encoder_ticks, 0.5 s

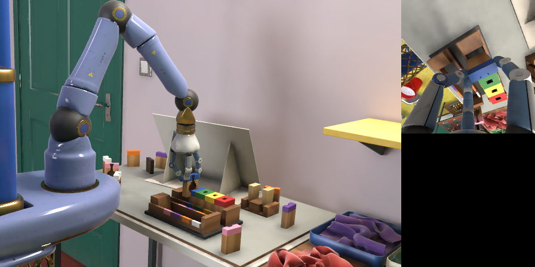R joints -11 22 -34 126 22 36 20, 406 -115 129, 3 0 -100, 52 -86 1, 35, tips 0 -8 146, 52 31 150, -7 4 146. Torso joints 574. Base. Camera -635 -1109 574, 73 65 -20, 68 -74 6
1923,2294,1661,3486,2298,2455,2275,35,0,-8,146,52,31,150,-7,4,146,574,0,0,2048

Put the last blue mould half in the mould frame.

1932,2300,1666,3491,2305,2435,2260,20,0,-5,145,43,25,150,-3,4,145,574,0,0,2048
